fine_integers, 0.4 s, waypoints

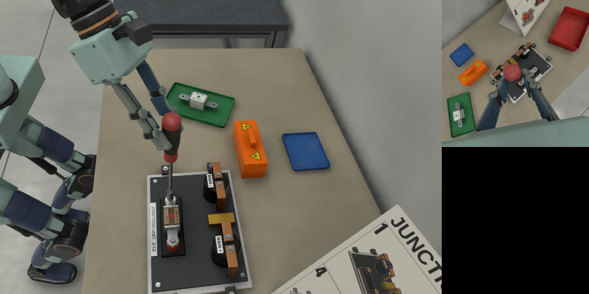R 501 -243 250, 48 -25 -84, -37 -93 6, 33. Camera 555 -620 674, 7 63 -77, 100 0 9
50107,-24334,25027,28199,-5098,8059,3254

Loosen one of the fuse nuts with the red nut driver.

50163,-24064,24870,28147,-5068,8063,49
